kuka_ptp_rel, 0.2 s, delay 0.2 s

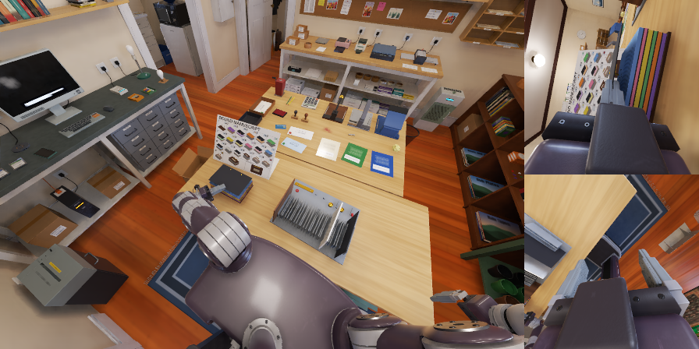R joints 50 11 19 122 0 28 -16, 255 -417 307, 1 -1 -100, -56 -83 0, 94. L joints 81 121 -8 37 -106 -100 -60, 325 511 80, 88 -47 1, 0 -2 -100, 1. Torso joints 905. Base. Head 33 54. Camera 2 41 918, 50 32 -81, 54 -84 0

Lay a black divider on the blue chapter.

L: PTP_REL {A1 -0.19, A2 -4.36, A3 1.51, A4 5.11, A5 -1.76, A6 3.65, A7 -0.13}
L: GRIP(0.0)
